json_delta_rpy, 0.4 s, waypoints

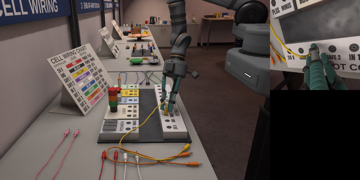R 346 -127 68, 22 43 -88, 51 -82 -27, 28. Base. Camera 474 678 475, 1 -93 -37, -100 0 -2

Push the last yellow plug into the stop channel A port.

{"arm": {"position": {"x": -5.6, "y": -14.5, "z": 67.0}, "rotation": {"roll": -4.4, "pitch": -4.2, "yaw": 0.6}}, "base": {"forward": 0.0, "left": -0.1, "turn_left": 0.0}}
